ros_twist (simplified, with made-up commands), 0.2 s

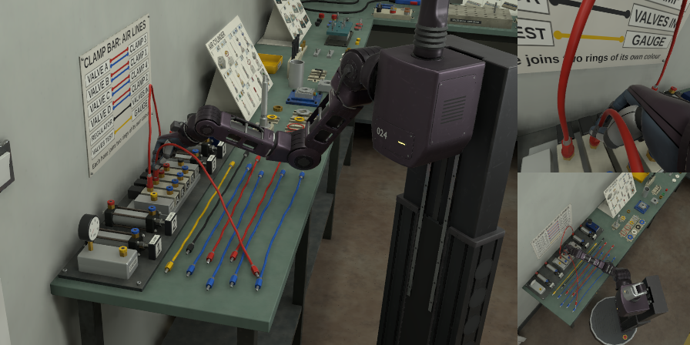R 425 -539 107, 52 -2 -85, 0 -100 2, 0, tips 17 29 104, 15 42 104, 5 38 53, -8 35 48, -18 35 43. Base. Camera 1131 990 924, -50 -74 -45, -84 55 3

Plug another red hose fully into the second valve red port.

twist: {linear: {x: 0.006, y: -0.003, z: 0.047}, angular: {x: 0.00, y: 0.00, z: 0.00}}
gripper: {position: 0.000}
thumb: {thumb_x: 0.003, thumb_y: -0.006, thumb_z: 0.001}
index: {index_x: 0.000, index_y: 0.000, index_z: 0.000}
middle: {middle_x: 0.000, middle_y: 0.000, middle_z: 0.000}
ring: {ring_x: -0.004, ring_y: 0.007, ring_z: -0.007}
little: {little_x: 0.000, little_y: 0.000, little_z: 0.000}
cmd_vel: {linear: {x: 0.000, y: 0.000}, angular: {z: 0.00}}
